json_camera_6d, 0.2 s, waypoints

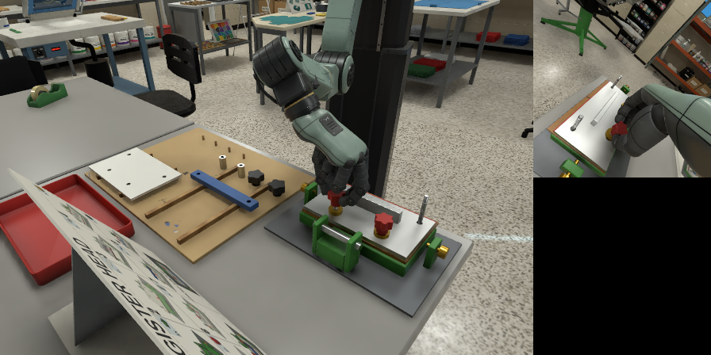R 135 26 677, 3 84 54, 78 31 -54, 23, tips 19 34 148, 31 75 149, 8 77 150, -13 52 68. Base. Camera 1399, -3 -84 -54
{"arm": {"position": [0.135, 0.026, 0.677], "rotation": [0.620, -0.441, 0.649, 0.784, 0.313, -0.537], "gripper": 0.023, "thumb": [0.019, 0.034, 0.148], "index": [0.031, 0.075, 0.149], "middle": [0.008, 0.077, 0.150], "ring": [-0.013, 0.052, 0.068]}, "base": [0.000, 0.000, 0.000]}

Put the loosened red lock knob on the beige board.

{"arm": {"position": [0.133, 0.018, 0.673], "rotation": [0.621, -0.441, 0.648, 0.783, 0.313, -0.537], "gripper": 0.008, "thumb": [0.019, 0.043, 0.146], "index": [0.030, 0.072, 0.148], "middle": [0.008, 0.071, 0.148], "ring": [-0.013, 0.052, 0.068]}, "base": [0.000, 0.000, 0.001]}
